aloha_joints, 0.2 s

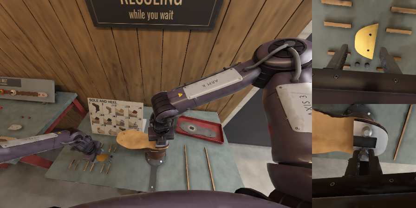R joints 110 19 -115 122 -65 7 -170, 348 -42 279, 0 0 -100, 0 -100 0, 16. L joints 75 62 -122 94 -44 -11 21, 379 359 51, 0 0 -100, 99 -16 0, 62. Torso joints 849. Base. Camera 135 -4 799, 68 -5 -74, -7 -100 0
[1.304, 1.087, -2.135, 1.647, -0.774, -0.185, 0.359, 0.56, 1.923, 0.332, -2.010, 2.124, -1.128, 0.114, -2.965, 0.15, 0.849, 0.000, 0.000, 0.000]

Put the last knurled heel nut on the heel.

[1.304, 1.086, -2.134, 1.647, -0.774, -0.185, 0.359, 0.56, 1.911, 0.326, -2.019, 2.118, -1.122, 0.099, -2.967, 0.00, 0.849, 0.000, 0.000, 0.000]
